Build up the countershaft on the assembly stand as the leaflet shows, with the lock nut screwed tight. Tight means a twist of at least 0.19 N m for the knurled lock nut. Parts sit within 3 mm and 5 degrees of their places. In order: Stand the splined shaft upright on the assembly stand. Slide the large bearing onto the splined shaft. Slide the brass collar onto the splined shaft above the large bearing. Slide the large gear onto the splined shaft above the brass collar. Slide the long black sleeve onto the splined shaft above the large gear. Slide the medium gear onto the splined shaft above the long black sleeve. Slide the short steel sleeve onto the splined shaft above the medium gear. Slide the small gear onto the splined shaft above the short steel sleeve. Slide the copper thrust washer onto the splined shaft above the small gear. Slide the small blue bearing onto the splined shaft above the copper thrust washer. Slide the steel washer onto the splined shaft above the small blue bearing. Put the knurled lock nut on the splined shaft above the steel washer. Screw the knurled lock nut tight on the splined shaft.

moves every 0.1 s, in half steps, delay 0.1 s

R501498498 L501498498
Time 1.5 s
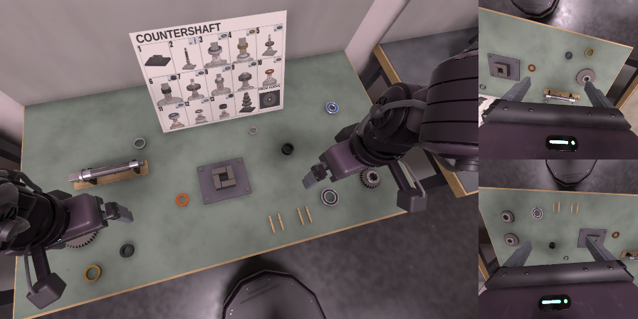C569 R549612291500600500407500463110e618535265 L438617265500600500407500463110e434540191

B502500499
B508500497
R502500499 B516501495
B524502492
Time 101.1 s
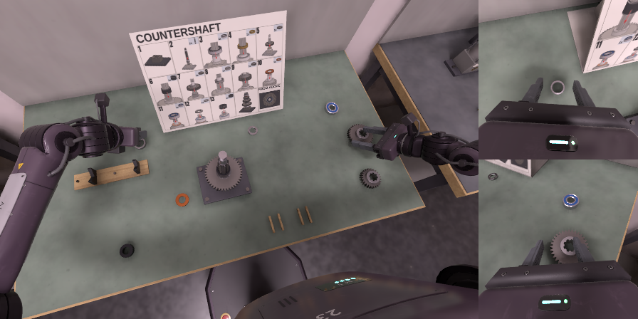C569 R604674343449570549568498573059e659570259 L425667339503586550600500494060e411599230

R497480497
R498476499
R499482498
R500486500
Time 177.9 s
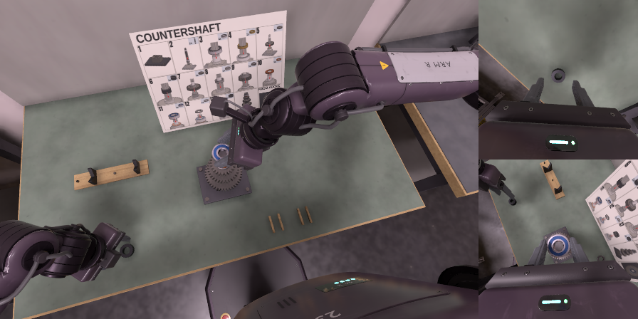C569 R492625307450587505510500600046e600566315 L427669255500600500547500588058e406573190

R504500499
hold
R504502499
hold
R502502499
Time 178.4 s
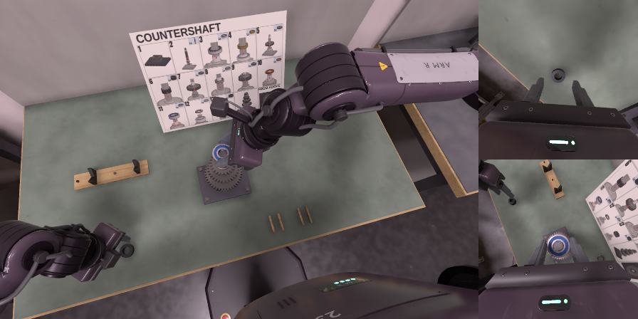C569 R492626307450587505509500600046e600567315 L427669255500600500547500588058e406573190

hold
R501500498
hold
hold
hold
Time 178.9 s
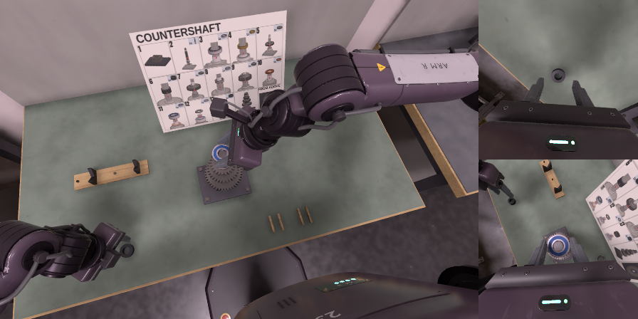C569 R492626307450587505510500600046e600567315 L427669255500600500547500588058e406573190

R502500499
R501504498
R503506497
R503506497
R504506499
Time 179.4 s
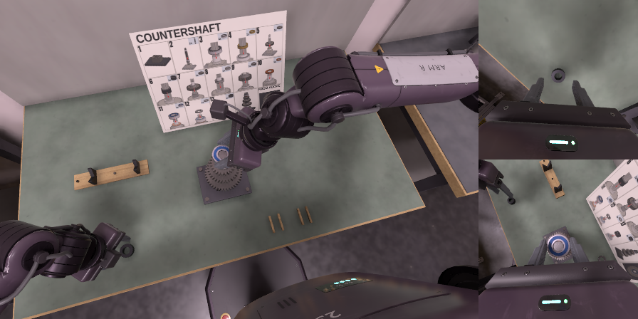C569 R492628307450586505510500600046e600568315 L427669255500600500547500588058e406573190

R504508499
R504510499
R503510497
R501508498
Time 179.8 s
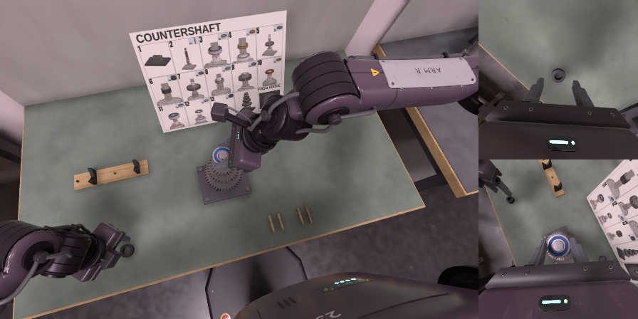C569 R492630307450587505510500600046e600569315 L427669255500600500547500588058e406573190

R501504498
hold
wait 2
R501500498
R501504498
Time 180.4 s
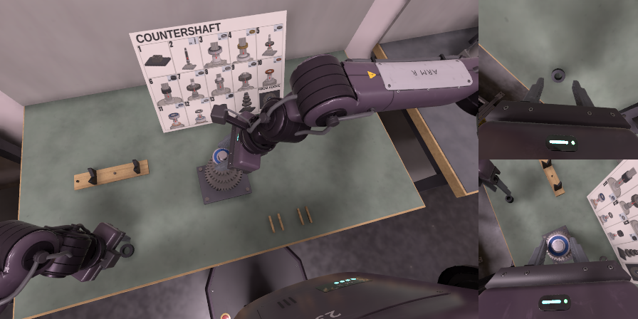C569 R492631307450587505510500600046e600570315 L427669255500600500547500588058e406573190

R502506499
R502506499
R502506499
R502508499
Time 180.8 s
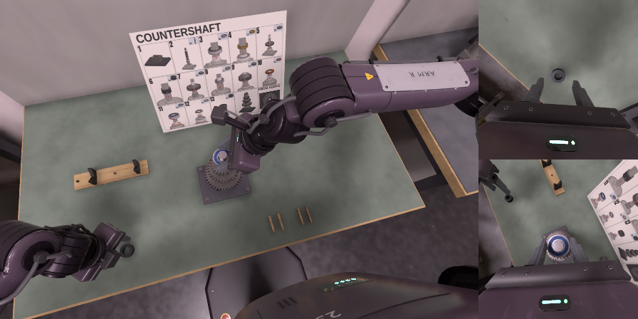C569 R492633307450587505509500600046e600571315 L427669255500600500547500588058e406573190

R502506499
R504506499
hold
hold
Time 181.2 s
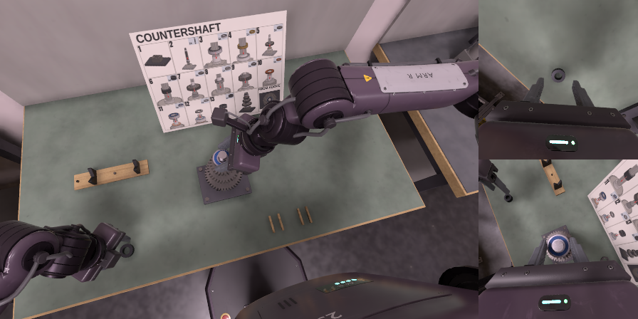C569 R492633307450586505510500600046e600571315 L427669255500600500547500588058e405572190

R504508499
R504510499
R504512499
R503516497
R503518497
hold
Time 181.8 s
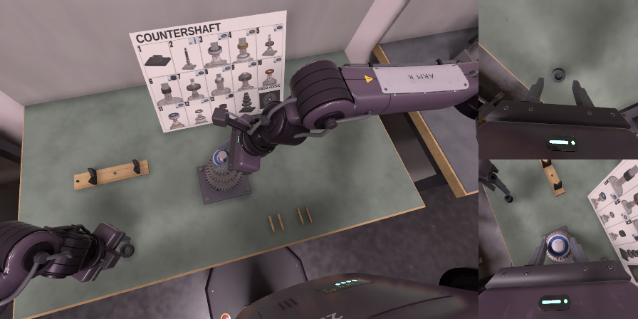C569 R492633307449586505510500600046e600571315 L427669255500600500547500588058e405572191

R504520499
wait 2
R504510499
R504502499501500496518
hold
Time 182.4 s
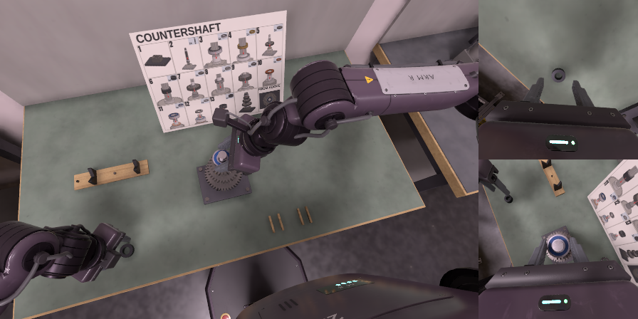C569 R492633307449586505510500600046e600571315 L427669255500600500547500588058e405572191

hold
hold
R504500499
R504498499500500500500
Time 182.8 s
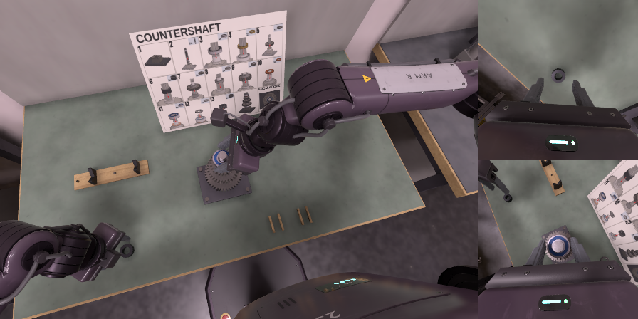C569 R492634307450587505510500600064e599571315 L427669255500600500547500588058e406573190

hold
hold
R513496496
R526492497
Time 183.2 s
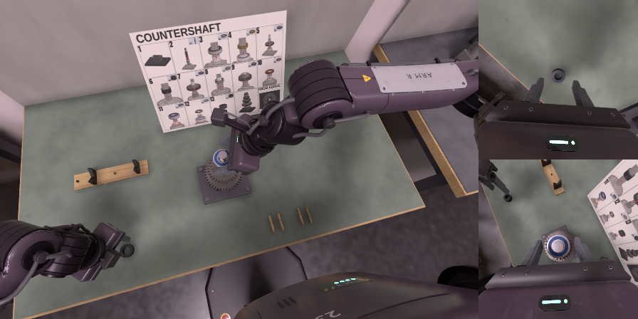C569 R492634307450587505510500600064e601571315 L427669255500600500547500588058e406573190

R539490497
R549490498500500500503
R552500514500500494500
R549512532499500488497
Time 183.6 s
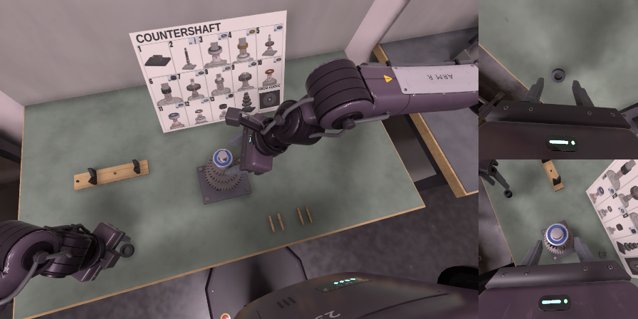C569 R501632307451587505510499600064e609570312 L427669255500600500547500588058e406573190

R536524546497500484500
R526530555497500482492
R520534557498500480500
R520538555498500480491
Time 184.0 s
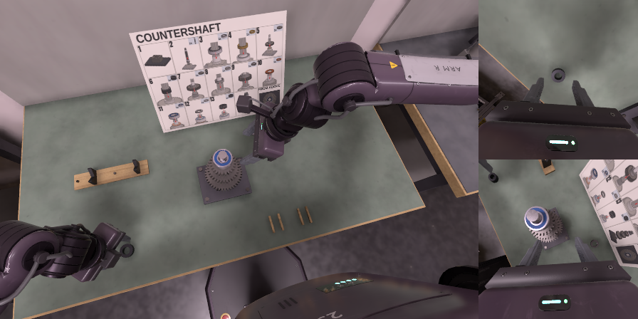C569 R508638318462592504510500600060e607569313 L427669255500600500547500588058e406573190

R521538552499500482500
R523538552499500482500
R518538549499500484500
R513536546500500485500e455488509 Le496498507
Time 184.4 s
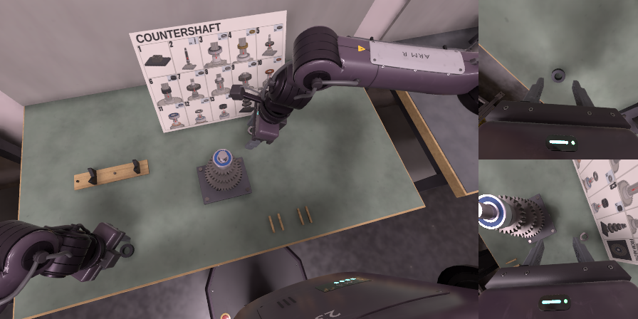C569 R512647330476597502510500600058e599569315 L427669255500600500547500588058e406573190

R512536542500500485500
R514536542500500485503
R514542535499500488500
R514542533499500490500
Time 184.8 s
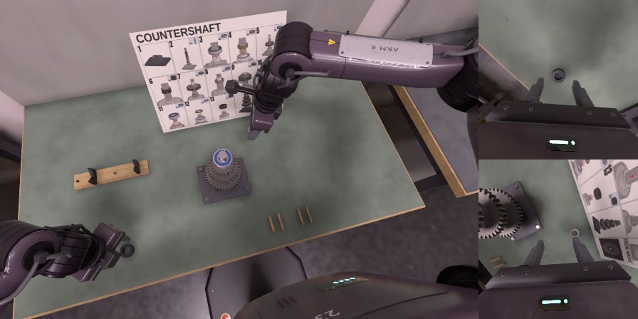C569 R514655340487599501509500600058e590569316 L427669255500600500547500588058e406573190

R514542527499500490500
R510542522502500491495
R509540523502500491500
R509538523500500492500
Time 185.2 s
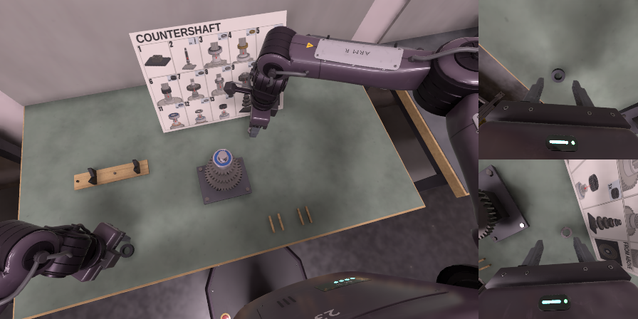C569 R516665346495600501509500600061e582572316 L427669255500600500547500588058e406573190

R507530519500500494505
R506522513500500494500
R504510505
R504502499
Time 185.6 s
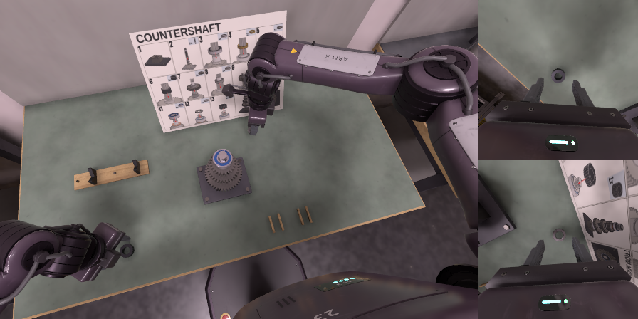C569 R517671351500600500509500600056e576575315 L427669255500600500547500588058e406573190

hold
hold
hold
hold
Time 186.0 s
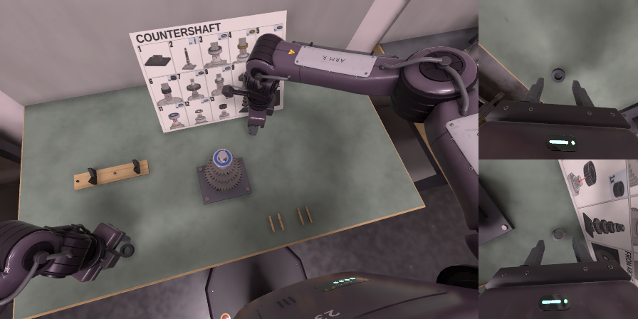C569 R517672351500600500509500600056e577575315 L427669255500600500547500588058e406573190

R502506499500500500503
R502514499500500500497
R504520499
R504524499501502502495
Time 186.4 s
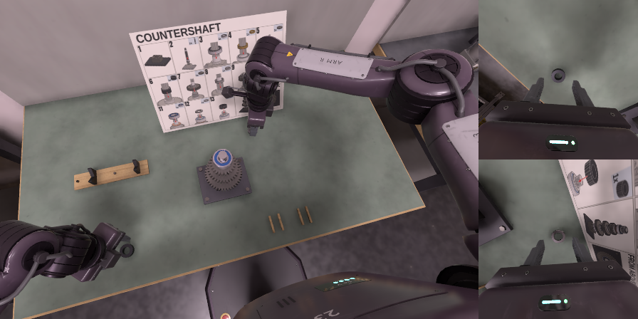C569 R517674351500600500509500600059e575577315 L427669255500600500547500588058e406573190

R504528499
R505528496500500500500
R503522497
R503516497
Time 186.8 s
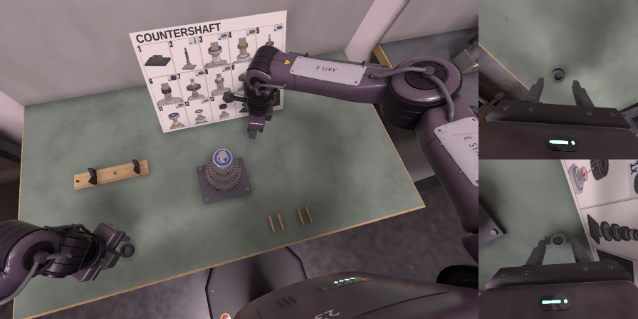C569 R517681351500600500510500600051e574580314 L427669255500600500547500588058e406573190

R503508497
hold
hold
R502500499
R502502499500500500460
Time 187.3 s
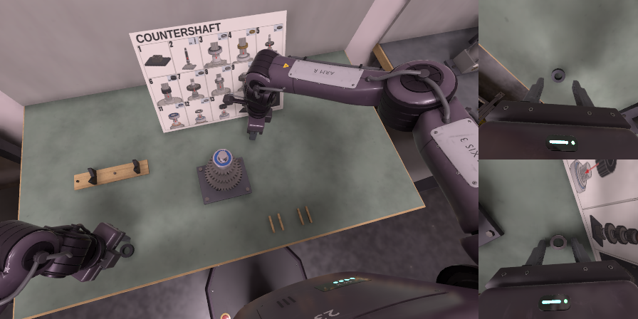C569 R517682351500600500510500600051e574581314 L427669255500600500547500588058e406573190

R502500499500500500460
R501498498500500500460
R503498497500500500460
R503500497500500500467
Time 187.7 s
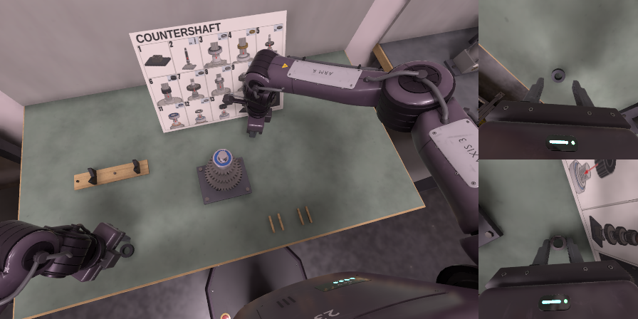C569 R517682351500600500510500600033e574581314 L427669255500600500547500588058e406573190

hold
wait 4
R503488497
R503474495
R500456494
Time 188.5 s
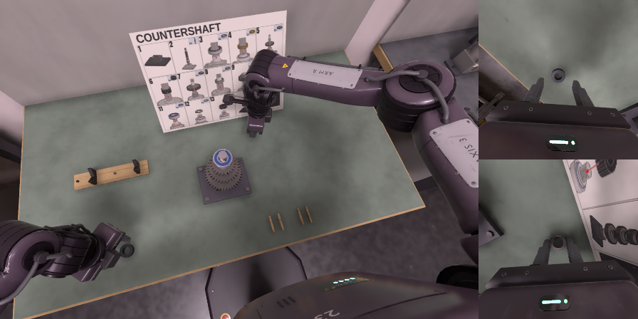C569 R517681351500600500510500600033e575579314 L427669255500600500547500588058e406573190

R499444490
R497434484e509460504
R491426477e506444505 Le499504504
R492420473e502430501
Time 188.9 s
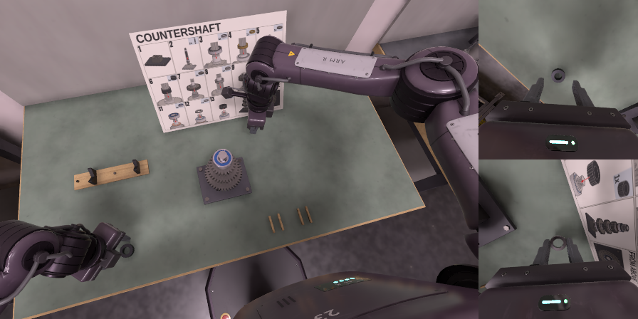C569 R516668348500600500510500600033e578570316 L427669255500600500547500588058e406573190

R493416469
R493414469e505432494
R495418468e499426490 Le498498507
R493420467e496426485
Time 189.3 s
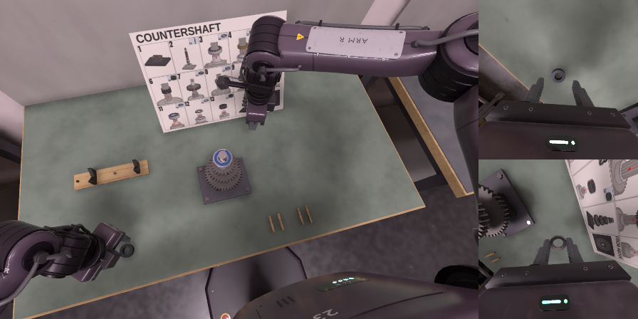C569 R514649342500600500510500600033e580554314 L427669255501600500547500588058e406573190

R489426463e493432481
R483432461
R477442457e484456482
R475452451e481454478
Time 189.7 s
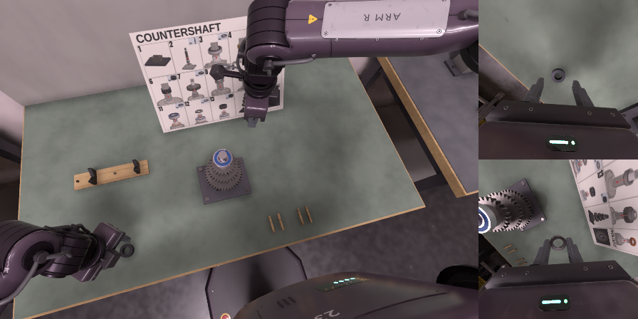C569 R511634334500600500510500600033e578541310 L427669255500600500547500588058e406573190

R474458447
R470466446e477476486
R469474449e472472481
R468478447
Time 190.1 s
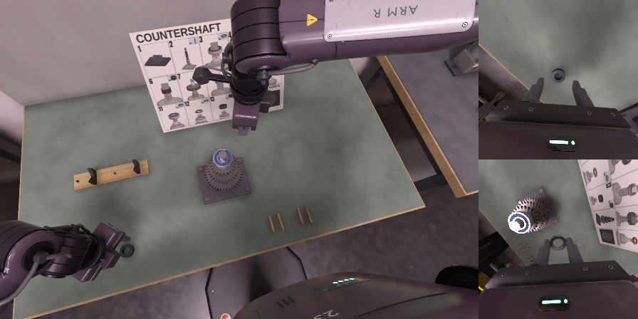C569 R504625322500600500510500600033e574534306 L427669255500600500547500588058e406573190

R470482446
R473488449
R477494455
R483504463
